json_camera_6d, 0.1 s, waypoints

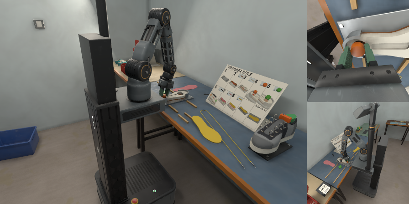R 76 -59 1294, -19 92 36, 86 -2 51, 35. Base. Camera 599, 1 -89 -45
{"arm": {"position": [0.076, -0.059, 1.294], "rotation": [-0.469, -0.403, 0.786, 0.863, -0.018, 0.505], "gripper": 0.035}, "base": [0.000, 0.000, 0.000]}

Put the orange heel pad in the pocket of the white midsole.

{"arm": {"position": [0.080, -0.055, 1.298], "rotation": [-0.468, -0.402, 0.786, 0.863, -0.018, 0.505], "gripper": 0.000}, "base": [0.000, 0.000, -0.001]}
